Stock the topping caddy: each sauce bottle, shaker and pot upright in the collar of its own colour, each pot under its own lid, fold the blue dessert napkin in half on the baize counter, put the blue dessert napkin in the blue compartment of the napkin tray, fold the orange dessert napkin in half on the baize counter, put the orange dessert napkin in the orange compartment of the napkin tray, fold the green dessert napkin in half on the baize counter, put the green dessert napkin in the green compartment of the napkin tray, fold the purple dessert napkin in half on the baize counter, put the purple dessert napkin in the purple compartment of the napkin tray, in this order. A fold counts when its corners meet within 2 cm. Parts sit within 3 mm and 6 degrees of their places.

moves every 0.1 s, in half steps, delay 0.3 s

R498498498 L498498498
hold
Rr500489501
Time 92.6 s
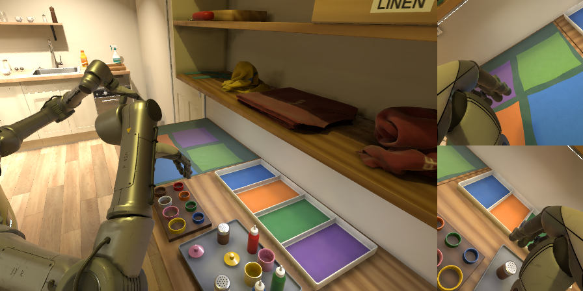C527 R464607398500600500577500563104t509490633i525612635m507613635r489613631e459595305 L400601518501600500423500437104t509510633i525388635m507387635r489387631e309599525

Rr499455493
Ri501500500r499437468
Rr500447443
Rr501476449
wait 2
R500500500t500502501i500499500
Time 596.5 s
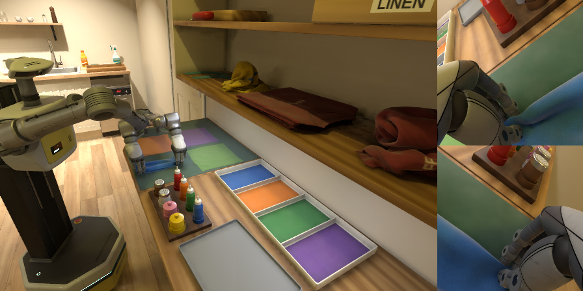C527 R403673507499600501548501412000t518545633i525560635m507558634r489546560e392571462 L448673531499600501452499588001t518456632i525439635m506440634r489454560e380642615

R498486500t501512495 L496486500t501489496
R496484500t501512495 L496482500t501489496
R496484500t501512495 L496482502t501489496
R496482500t501511496 L498482502t501489496
R496480502t501511496 L498482502t501489496
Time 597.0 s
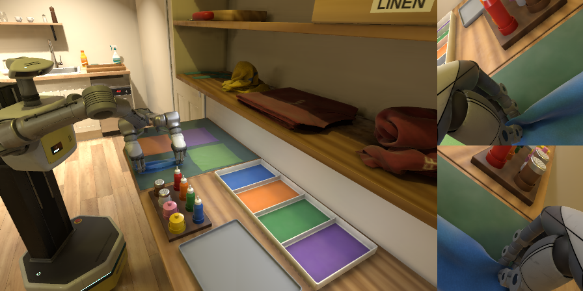C527 R403670507499600501548501412000t518546633i525560635m507558634r489546560e392569462 L447671531499600501452499588000t518456632i525440634m507441634r489454560e380641615

R496480502t501512496 L496480500t501489496
R496480502t501512495 L494478500t501489496
R496480502t501512495 L496478502t501489496
R496480502t501512495i499491497 L498480502t501489496
R498486500t501512495 L498486502t501489496
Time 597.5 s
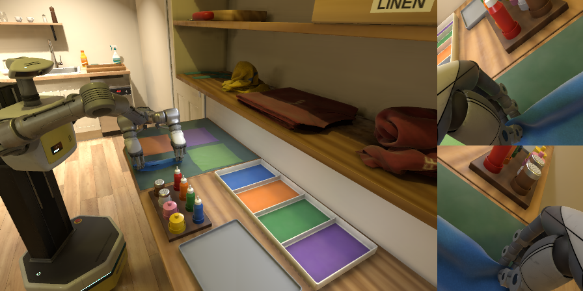C527 R403665508499600501548501412000t518546633i525560635m507558634r489546560e391566461 L447666532499600501452499588000t518456632i525440634m507441634r489454560e381639616

Rt501512495 L498492500t501489496
R498498498t501512495 Lt501489496
Rt501512495 Lt501489496
Rt501512495 Lt501489496
Rt501512495 Lt501489496
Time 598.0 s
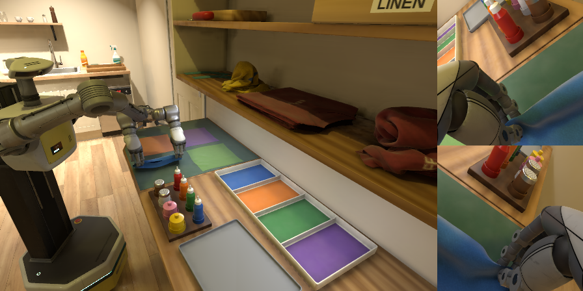C527 R403662509499600501548501412000t518545633i526559635m507558634r489546560e390564461 L447663532499600501452499588000t518456632i525440634m507441634r489454560e381637616

Rt501512495 Lt501489496
Rt501512496 Lt501489496
Rt501512496 Lt501489496
Rt501512496 Lt501489496
Rt501512495 Lt501489496
Rt501512495 Lt501489496
Rt501512495 Lt501489496
Rt501512495 Lt501489496
Rt501512495 Lt501489496
Rt501512495 Lt501489496
Rt501512495 Lt501489496
Rt501512495 Lt501489496
Rt501512495 Lt501489496
Rt501512495 Lt501489496
Rt501512495 Lt501489496
Rt501512495 Lt501489496
Rt501512495 Lt501489496
Rt501512495 Lt501489496
Rt501512496m499494498 Lt501489496
Rt501512496 Lt501489496
Rt501512495 Lt501489496
Rt501513495 Lt501489496
Rt501513495 Lt501489496
Rt501513495 Lt501489496
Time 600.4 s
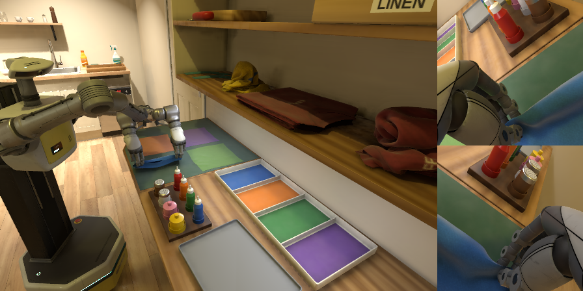C527 R403662509499600501548501412000t518545633i526559635m506556634r489546560e390564461 L447663532499600501452499588000t518456632i525440634m507441634r489454560e381637616

Rt501513495 Lt501489496
Rt501513495 Lt501489496
Rt501513495 Lt501489496
Rt501513495 Lt501489496
Rt501513495 Lt501489496
Rt501513495 Lt501489496
Rt501513495 Lt501489496
Rt501513495 Lt501489496
Rt501513495 Lt501489496
Rt501513495 Lt501489496
Rt501513495 Lt501489496
Rt501513495 Lt501489496
Rt501513495 Lt501489496
Rt501513495 Lt501489496
Rt501513495 Lt501489496
Rt501513495 Lt501489496
Rt501513495 Lt501489496
Rt501513495 Lt501489496
Rt501513495 Lt501489496
Rt501513495 Lt501489496
Rt501513495 Lt501489496
Rt501513495 Lt501489496
Rt501513495 Lt501489496
Rt501513495 Lt501489496
Rt501513495 Lt501489496
Rt501513495 Lt501489496
Rt501513495 Lt501489496
Rt501513495 Lt501489496
Rt501513495 Lt501489496
Rt501513495 Lt501489496
Rt501513495 Lt501489496
Rt501513495 Lt501489496
Rt501513495 Lt501489496
Rt501513495 Lt501489496
Rt501513495 Lt501489496
Rt501513495 Lt501489496
Rt501513495 Lt501489496
Rt501513495 Lt501489496
Rt501513495 Lt501489496
Rt501513495 Lt501489496
Rt501513495 Lt501489496
Rt501513495 Lt501489496
Rt501513495 Lt501489496
Rt501513495 Lt501489496
Rt501513495 Lt501489496
Rt501513495 Lt501489496
Rt501513495 Lt501489496
Rt501513495 Lt501489496
Rt501513495 Lt501489496
Rt501513495 Lt501489496
Rt501513495 Lt501489496
Rt501513495 Lt501489496
Rt501513495 Lt501489496
Rt501513495 Lt501489496
Rt501513495 Lt501489496
Rt501513495 Lt501489496
Rt501513495 Lt501489496
Rt501513495 Lt501489496
Rt501513495 Lt501489496
Rt501513495 Lt501489496
Rt501513495 Lt501489496
Rt501513495 Lt501489496
Rt501513495 Lt501489496
Rt501513495 Lt501489496
Rt501513495 Lt501489496
Rt501513495 Lt501489496
Rt501513495 Lt501489496
Rt501513495 Lt501489496
Rt501513495 Lt501489496
Rt501513495 Lt501489496
Rt501513495 Lt501489496
Rt501513495 Lt501489496
Rt501513495 Lt501489496
Rt501513495 Lt501489496
Rt501513495 Lt501489496
Rt501513495 Lt501489496
Rt501513495 Lt501489496
Rt501513495 Lt501489496
Rt501513495 Lt501489496
Rt501513495 Lt501489496
Rt501513495 Lt501489496
Rt501513495 Lt501489496
Rt501513495 Lt501489496
Rt501513495 Lt501489496
Rt501513495 Lt501489496
Rt501513495 Lt501489496
Rt501513495 Lt501489496
Rt501513495 Lt501489496
Rt501513495 Lt501489496
Rt501513495 Lt501489496
R498496500t501513495 L498494498t501489496
R496490502498500500500t501513495 L496488500498500500500t501489496
R494484502496500498500t501513495 L496482502496498498500t501489496
R494478504494498496500t501513495 L494478506494498496500t501489496
R494476504494496496500t501513495 L494474506494498496500t501489496
R494474506494496496500t501513495 L494470506494498496500t501489496
R494470506492498497500t501513495 L496470504494498496500t501489496
R494468506492498497500t501513495 L496470506492496497500t501489496
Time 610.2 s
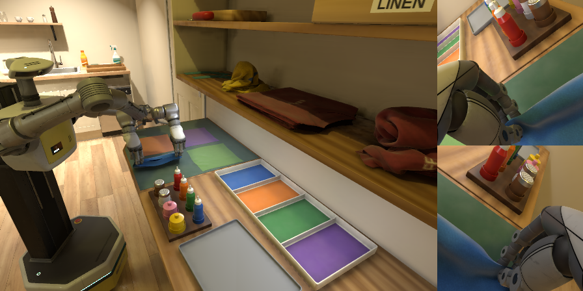C527 R402659510501600498548498413000t518545633i526559635m506556634r489546560e388562464 L446660533500600498451502587000t518456632i525440634m507441634r489454560e380636619

R494468506492498495500t501513495 L496468506490496497500t501489496
R496470506490496493500t501513495 L496468506490498493500t501489496
R496472506485496491500t501513495 L496470506487498491500t501489496
R496474506483496491500t501513495 L496470506485496491500t501489496
R496476506485498491500t501513495e478484537 L497472508485496491500t501489496
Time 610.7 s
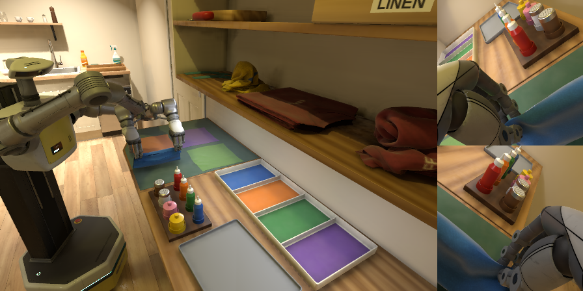C527 R401651512505599491550490414000t518545633i526559635m506556634r489546560e385557469 L446652535504599490449511585000t518456632i525440634m507441634r489454560e377636622

R498478504488498493500t501513495e476480536 L496476506486498493500t501489496
R498480502490498493500t501513495e476480532 L496480502490498495500t501489496
R498486502494498494500t501513495e480484527 L496484500494498496500t501489496
R498492500496500496500t501513495e487490517 L496490498496498498500t501489496
Rt501513495e495498508 L498494498498500498500t501489496
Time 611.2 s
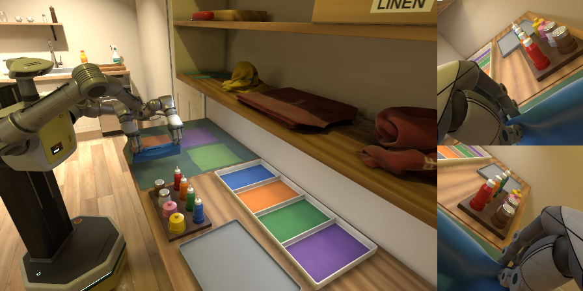C527 R402645513512597478551475418000t518545633i526559635m506557634r489546560e379552478 L446645537512597478449525582000t518456632i525440634m507441634r489454560e373638626

Rt501513495 Lt501489496
Rt501513495 Lt501489496
Rt501513495 Lt501489496
R498498498t501513495 Lt501489496
Rt501513495 Lt501489496
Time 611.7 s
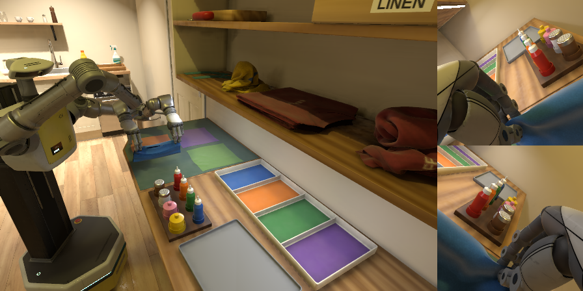C527 R402644513514596476551472419000t518545633i526559635m506557634r489546560e377550480 L446644537514596476448528581000t518456632i525440634m507441634r489454560e372639627

Rt501513495 Lt501489496
Rt501513495 Lt501489496
Rt501513495 Lt501489496
Rt501513495 Lt501489496
Rt501513495 Lt501489496
Rt501513495 Lt501489496
Rt501513495 Lt501489496
Rt501513495 Lt501489496
Rt501513495 Lt501489496
Rt501513495 Lt501489496
Rt501513495 Lt501489496
Rt501513495 Lt501489496
Rt501513495 Lt501489496
Rt501513495 Lt501489496
Rt501513495 Lt501489496
Rt501513495 Lt501489496
Rt501513495 Lt501489496
Rt501513495 Lt501489496
Rt501513495 Lt501489496
Rt501513495 Lt501489496
Rt501513495 Lt501489496
Rt501513495 Lt501489496
Rt501513495 Lt501489496
Rt501513495 Lt501489496
Rt501513495 Lt501489496
Rt501513495 Lt501489496
Rt501513495 Lt501489496
Rt501513495 Lt501489496
Rt501513495 Lt501489496
Rt501513495 Lt501489496
Rt501513495 Lt501489496
Rt501513495 Lt501489496
Rt501513495 Lt501489496
R500498498t501513495 L498498500t501489496
R506498502500498500500t501513495 L506498504t501489496
R514498507498498498500t501513495 L515498509498498498500t501489496
R523500515496498496500t501513495 L523498515496498496500t501489496
R531500520494498496500t501513495 L531500520494496494500t501489496
R535500522494498496500t501513495 L536500524494496494500t501489496
R539500522494498494500t501513495 L538502524494496494500t501489496
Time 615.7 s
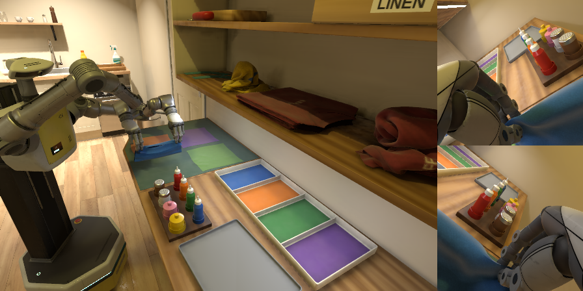C527 R404644514515596475552471419000t518545633i526559635m506557634r489546560e377551482 L448644538515596475448529580000t518456632i525440634m507441634r489454560e372639627

R541498521496498494500t501513495 L540498524494496494500t501489496
R542496523496496494500t501513495e508530524 L540496526494496494500t501489496
R542496523494496494500t501513495e513538519 L540496524494496494500t501489496
R542498523494498492500t501513495e512540523 L540500524494496494500t501489496
R540500524494498492500t501513495e510540523 L539500522494496494500t501489496
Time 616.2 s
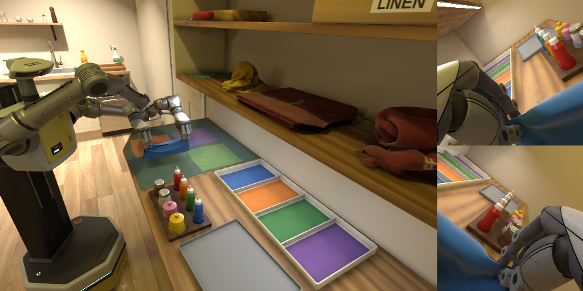C527 R415644521519594470552465422000t518545633i526559635m506557634r489546560e377557489 L459644545520593470447536577000t518456632i525440634m507441634r489454560e372640627

R540498524494496494500t501513495e506538524 L539498522494496494500t501489496
R542496525494496494500t501513495e506540524 L539498522494496494500t501489496
R544496525495496492500t501513495e508546524 L540498524494496494500t501489496
R542498523495496492500t501513495e507548522 L540498524496496494500t501489496
R539500522494496494500t501513495e505550522 L540498524496496494500t501489496
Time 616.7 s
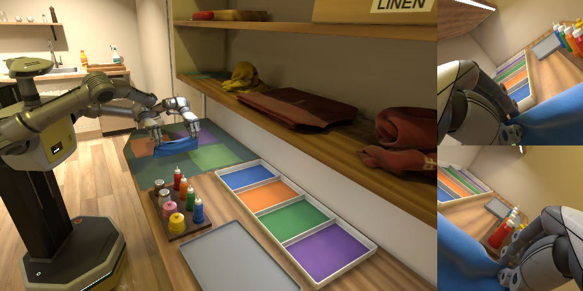C527 R426643527523590464552457426000t518546633i526559635m506557634r489546560e379566494 L470644551525590465446543573000t518456632i525440634m507441634r489454560e373640624

R539498522494496494500t501513495e504550524 L540496524494496492500t501489496
R537498522494496492500t501513495e502552526 L538498526494496494500t501489496
R535498520495498492500t501513495e500550524 L533498522494496494500t501489496
R529498516496498494500t501512495e499544522 L527496518t501489496
R521498511t501512495e499536516 L521496511498498496500t501489496
